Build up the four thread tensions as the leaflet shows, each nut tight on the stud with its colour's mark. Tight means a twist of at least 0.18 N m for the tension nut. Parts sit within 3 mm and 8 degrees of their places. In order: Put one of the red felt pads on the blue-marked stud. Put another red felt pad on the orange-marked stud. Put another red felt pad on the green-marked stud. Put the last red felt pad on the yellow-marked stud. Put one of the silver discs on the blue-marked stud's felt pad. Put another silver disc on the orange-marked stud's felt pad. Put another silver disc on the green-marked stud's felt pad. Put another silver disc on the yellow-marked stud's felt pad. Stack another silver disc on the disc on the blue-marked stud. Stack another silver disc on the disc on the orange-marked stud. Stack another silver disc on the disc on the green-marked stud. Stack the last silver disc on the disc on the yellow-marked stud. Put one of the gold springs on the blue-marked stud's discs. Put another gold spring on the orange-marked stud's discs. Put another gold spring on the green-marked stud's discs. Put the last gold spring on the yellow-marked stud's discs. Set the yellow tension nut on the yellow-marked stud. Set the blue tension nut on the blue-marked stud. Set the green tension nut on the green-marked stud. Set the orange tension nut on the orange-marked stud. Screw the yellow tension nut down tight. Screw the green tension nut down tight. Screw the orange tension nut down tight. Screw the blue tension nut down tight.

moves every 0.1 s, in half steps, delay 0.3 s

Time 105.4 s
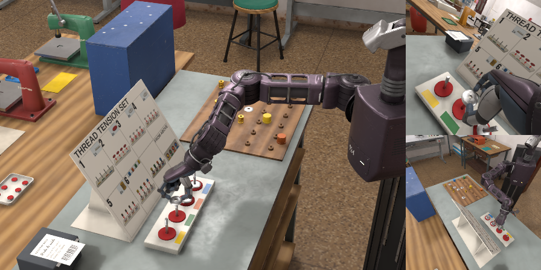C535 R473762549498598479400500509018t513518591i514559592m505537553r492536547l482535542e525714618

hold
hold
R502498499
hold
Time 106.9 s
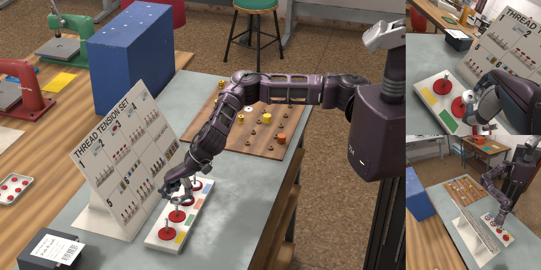C535 R473764550498598479400500509018t513518591i514559592m505537553r492536547l482535542e525715619

R504552499
R501558497
R503546497t501504499i501494498
R506524498t500499500i500499499m500500502r500500501l500500501e499508498
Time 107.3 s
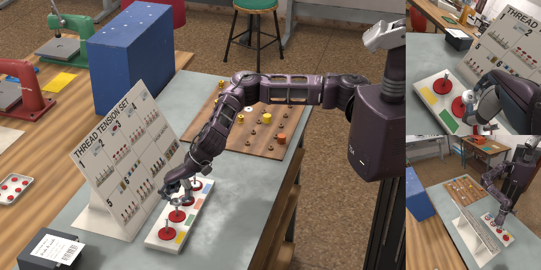C535 R473766550498598479400500509018t514518591i514559592m505537553r492536547l482535542e525716619

Rt500493502i499506501m500499506r500499503l501499504
R506500498t498489502i499511501m500499507r500498507l501498505
Rt498491501i499510501m500499506r500499504l500499506
Ri499506500m500500504
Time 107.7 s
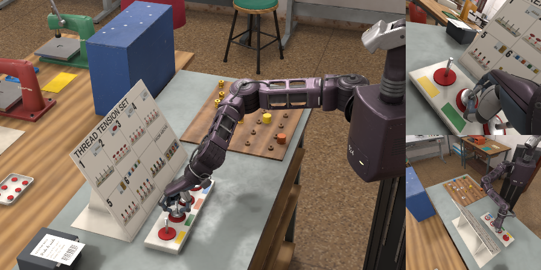C535 R473776550498598479400500509011t514523589i514556591m505537553r492536547l482535543e525721618

Rr500500502l500500501
Rl500500501
Rt501499500
Rr500500501
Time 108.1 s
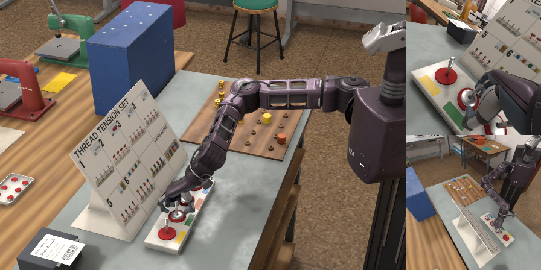C535 R473776550498598479400500509027t512512591i513567592m505536561r492534552l482533549e525721618

Rr500500501
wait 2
R501472497
R502442499
R504416505
R509406516
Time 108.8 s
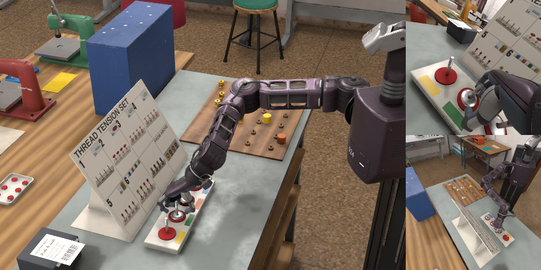C535 R473776550498598479400500509028t513511591i513568591m505536562r492534555l482533550e525721618

R518424549502496499500e513456555
R525456585502494499500e524472587
R531480604500492500500e535492602
R533494608500492500500e545502607
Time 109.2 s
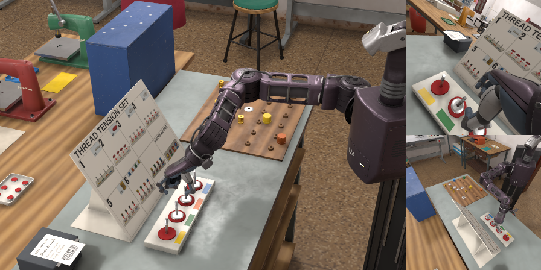C535 R474758553498598479400500509028t513511591i513568591m505536562r492534555l482533550e526714621

R533502608499492498500e554502601
R532504606499490498500
R533506608502490499500
R531506608502490499500
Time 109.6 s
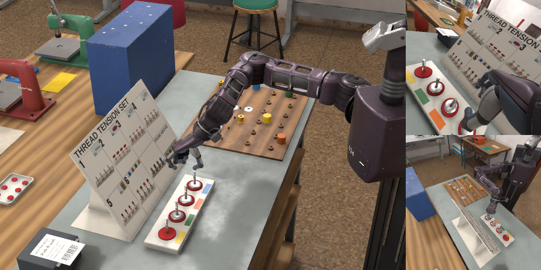C535 R480755575499598479400499503028t513511591i513568591m505536562r492534555l482533550e533710642

R533506608499490498500
R533506608500490500500
R533506608502492499500
R531506608502492499500
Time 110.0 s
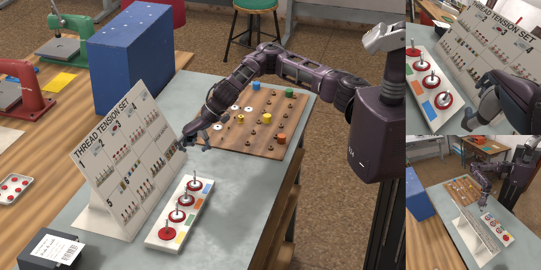C535 R487756598501598479400500496028t513511591i513568591m505536562r492534555l482533550e547712662

R530504607500490500500
R530506607500490500500
R530506607500492500500
R531506608502492499500
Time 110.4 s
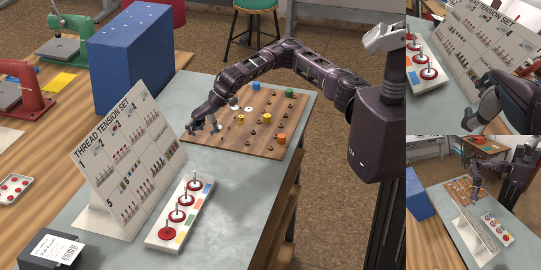C535 R493757622502598479401500489028t513511591i513568591m505536562r492534555l482533550e565715675

R531510608502492499500
R529516605502492499500
R527526595502492499500
R524534581500494500500
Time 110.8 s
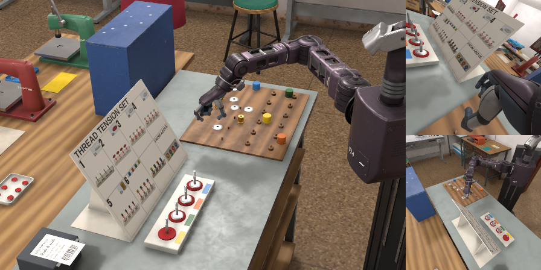C535 R501759648503598479402500482028t513511591i513568591m505536562r492534555l482533550e585716683

R516540556500496500500
R507538529
R504524509
R501508502
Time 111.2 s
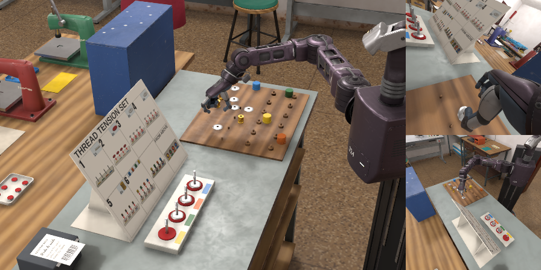C535 R505765664504598479402499478028t513511591i513568591m505536562r492534555l482533550e591716684

R501500497
hold
R501502497
R499520496
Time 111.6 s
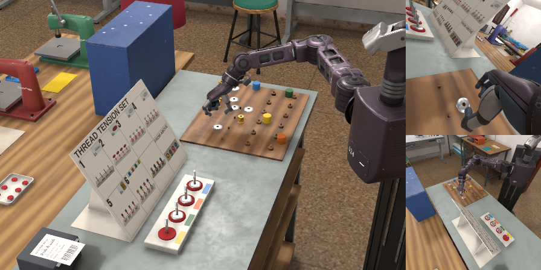C535 R506769667504598480403500478028t513511591i513568591m505536562r492534555l482533550e592717684

R499540496
R499550496
R499546496
R499534498
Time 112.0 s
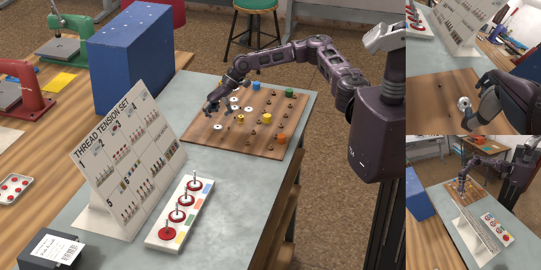C535 R506774667504598480403500478028t513511591i513568591m505536562r492534555l482533550e591717684

R501520497
R501510497
R501502497
hold
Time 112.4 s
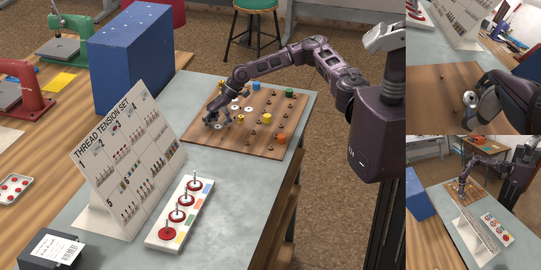C535 R506781667505598480403500478028t513511591i513568591m505536562r492534555l482533550e589717683

Rt501504500i501495500
Rt501506500
Ri501495500
Ri500495500
hold
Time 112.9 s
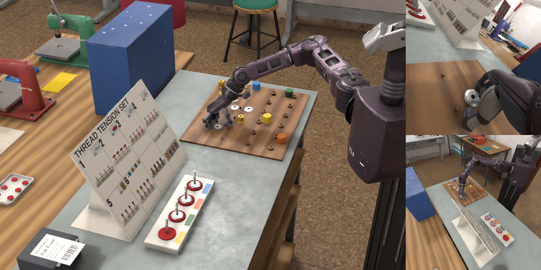C535 R506782667504598480403500478027t513512591i513567592m505536562r492534555l482533550e589717683

Ri499500500
Rt500501499i501497499m500500499
Ri501496499m500500498r500500498l501500498
R499498498t500503499i501494499
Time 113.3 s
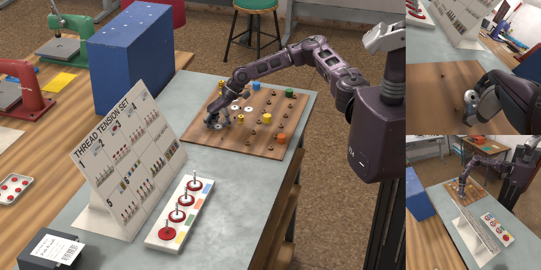C535 R506782667504598480403500478020t514516591i514561592m505536562r492534555l482533550e589717683

R501492497t500504499m500500498r500500498
R501486497t500505499i501494498m500500497r500500498l500500498
R501476497t500506498i501493497r500500498
R499466498m500500497r500500498l500500498
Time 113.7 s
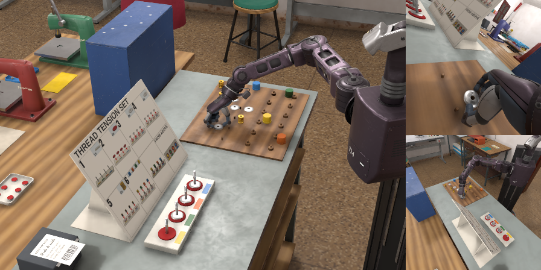C535 R506781667504598480403500478019t514516591i514560592m505536560r492534553l482533548e589717683

R499460498m500500497r500500498l500500498
R501462497
R501474497m500500498r500500498l500501498
hold
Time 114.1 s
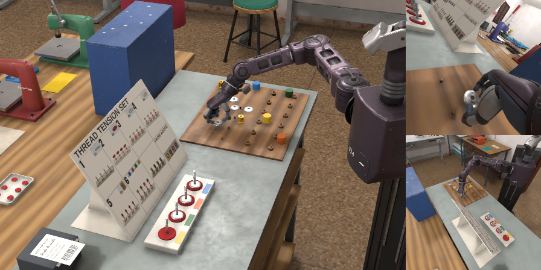C535 R506776667504598480402500478019t514517591i514560592m506537557r492534551l482533546e590717683

hold
Rm500501498r500501498l500501499
hold
hold
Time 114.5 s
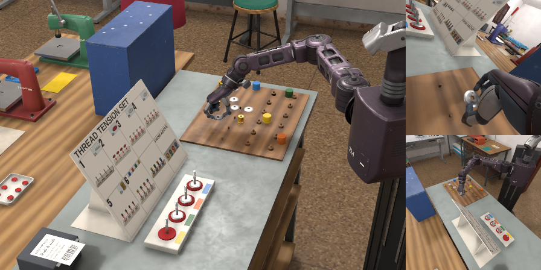C535 R506772667504598480402500478019t514517591i514560592m506537554r492534549l482534544e591716684

R499500496
R498500494r499501499
hold
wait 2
R496480484
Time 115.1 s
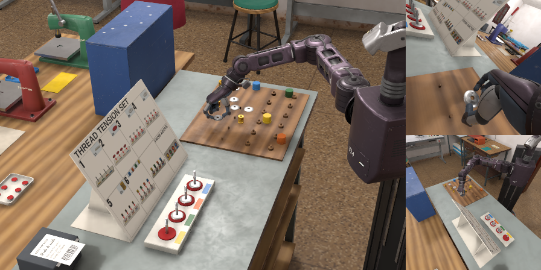C535 R505772666504598480403500478019t514517591i514560592m506538553r491535547l482535543e591716684

R491464467
R484460439500502500500
R479466416500504500500
R473476401500506500500t500506498i501492497
R471484395500506500500t500508498i501490497
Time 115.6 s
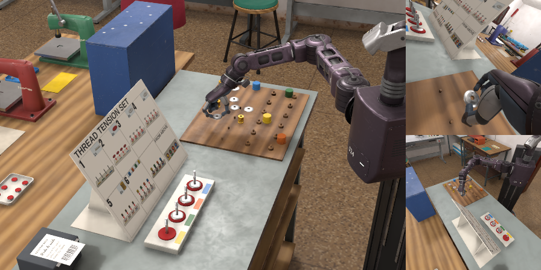C535 R504768663504598480403500478019t514517591i514560592m506538553r491536547l482535543e590716683

R470488393500508500500t500509497i502489496
R471488395500508500500t500511496i502488495
R472490393500508500500t501512496i503487494
R473492395498506501500t501514495i503486493
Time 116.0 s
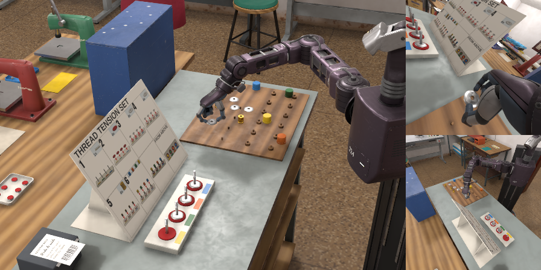C535 R499763644504598480402500481019t514517591i514560592m506538553r491536547l482535543e582716682

R473492395498508501500e422498462
R471490395500508500500e419494455
R471490395500508500500t500512496i501487494e420494446
R473490395500508500500t501511496i501488495l500500499e422496439
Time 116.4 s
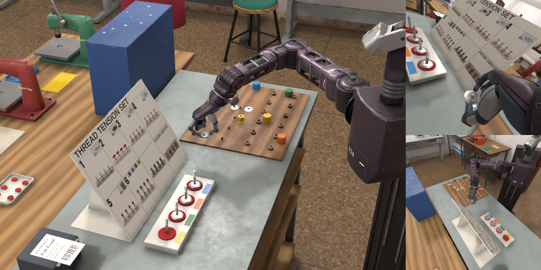C535 R493761622503598480401500487019t514517591i515560592m506538553r491536547l482535543e567717676

R473490396500508500500t500507498i500492497r500501500e426496433
R473490395501508502500t500506498i501493497e429496425
R471490395499508503500
R473490395498508501500
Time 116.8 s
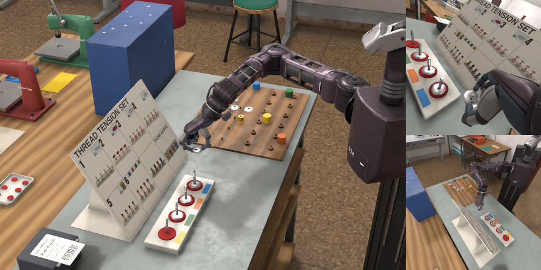C535 R486759600502598479400500493019t514517591i514560592m506538553r491536547l481535543e550716665

R473490396500508500500t500507497i501492497
R473492396501506502500t500506498
R473490396501506502500t500507498e460490402
R473492396500508500500t500509497i502490496
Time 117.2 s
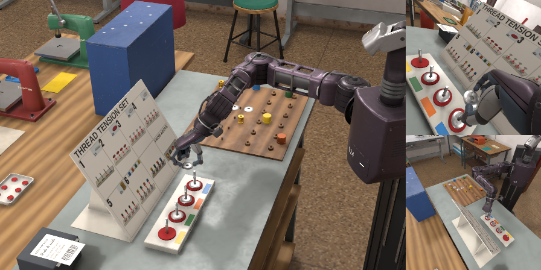C535 R479757575501598479400501499019t514517591i514559592m506538553r491536547l481535542e533715642

R473494396499508503500t500510496i502489495
R474500398499506503500t500512496i502488495
R476510408501504502500t500513495i502487494
R481520419501504502500t500514495i502486494
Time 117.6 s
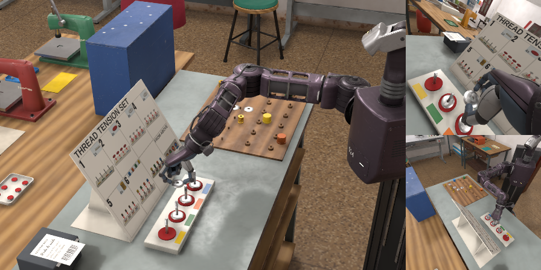C535 R473756555500598480400501504019t514517591i514559592m506538553r491537547l481535542e527714625

R486528443
R494530468498502501500
R498520490
Rt500512496i502488495
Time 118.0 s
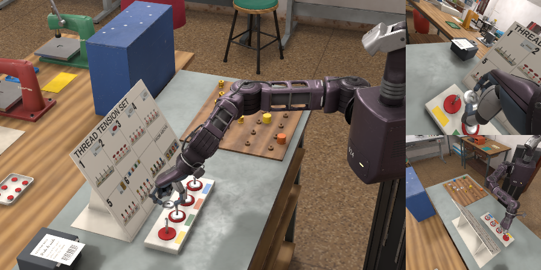C535 R468758536499598480400500508019t514517591i514559592m506538553r491537547l481535542e524715604

R500500500501500502500t499507497i501491497
Rt499506498i501493498
Ri501493497
hold
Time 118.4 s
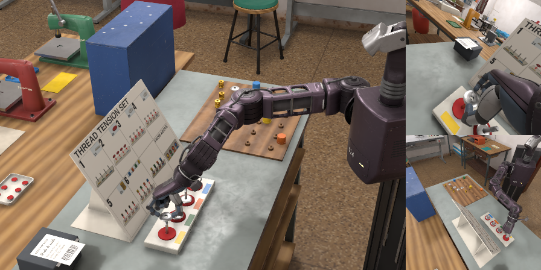C535 R467762532499598479400500509019t514517591i514559592m506538553r491537547l481535542e525718599

hold
R504498500
hold
Re498490501
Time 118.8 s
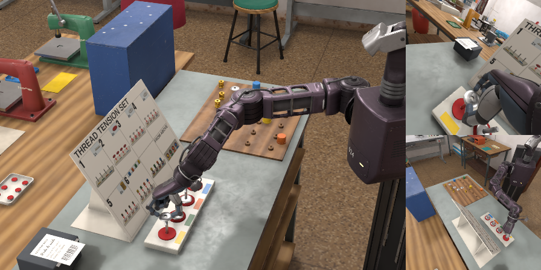C535 R467762532498598479400500509019t513517591i514560592m506538553r491537547l481535542e525718598

hold
hold
hold
R504502499
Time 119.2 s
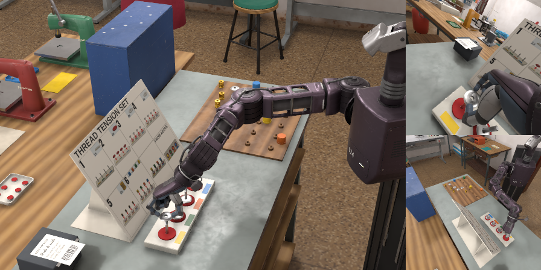C535 R467762532498598479400500509019t513517591i514560592m506538553r491537547l481535542e525717599

R504506499
R502510499
R502510499
hold
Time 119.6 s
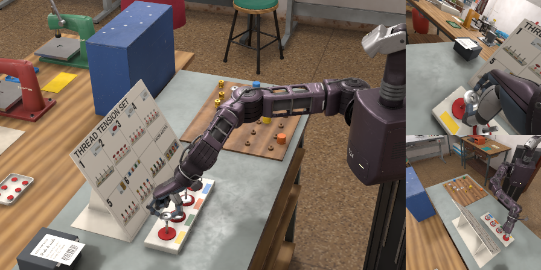C535 R467763532498598479400500509019t513517591i514560592m506538553r491537547l481535542e525717599

hold
hold
R502526499e500508496
R502554499e502522495
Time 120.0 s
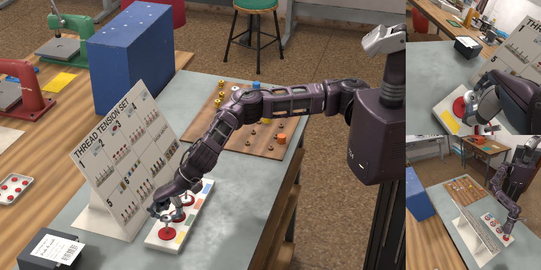C535 R467764532498598479400500509019t513517591i514560592m506538553r491537547l481535542e525718599

R504560499
R504548499t500505498i501494498
R502524499t500502499i500498499
Rt500499500i500501500
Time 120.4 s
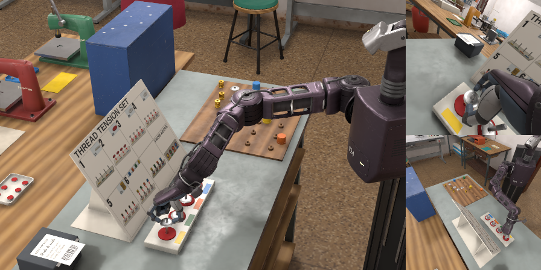C535 R467770532498598479400500509019t513517591i514560592m506538553r491537547l481535542e525720598

Rt500496500i500503500
Rt498494500i500505500
Rt499495500i499507500m500499504r500498502l501498502
Rt500497499m500498506r500499503l501498504
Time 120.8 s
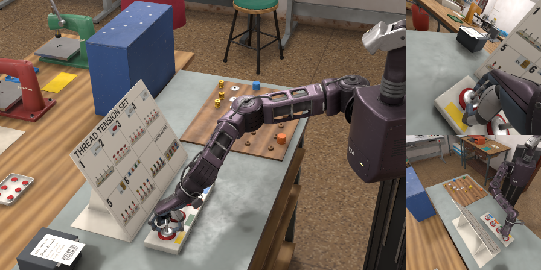C535 R467776532498598479400500509019t513517591i514560592m506538553r491537547l481535542e525724598

Rm500499506r500498505
Rt501500499m500500505r500499503l500500505
Rm500501504r500498503l500500504
Rr500499503
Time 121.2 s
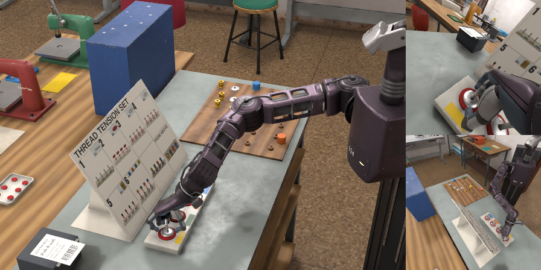C535 R467776532498598479400500509028t512511591i513567592m506536556r491535549l482533544e525724598

Rr500500502
Rr500500502
R503496497
R503474497r500500501
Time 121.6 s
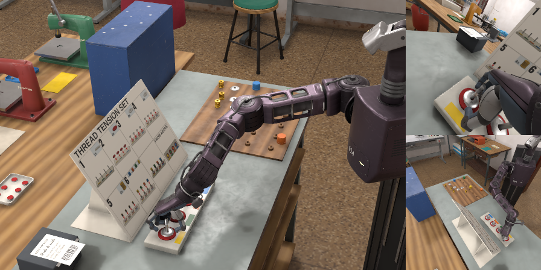C535 R467776532498598479400500509028t513511590i513568592m506537562r491533554l482533549e525724598

R502446499
R503420503
R506408510
R516426541500496500500
R526450576500494500500
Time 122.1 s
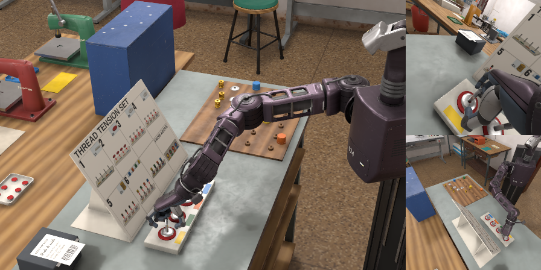C535 R467771532498598479400500509029t513511590i513568592m506537562r491533555l482533550e525721598

R533476599499492498500e507478614
R536490606501492497500e517482616
R537500604502492499500e527492614
R537506604502490499500
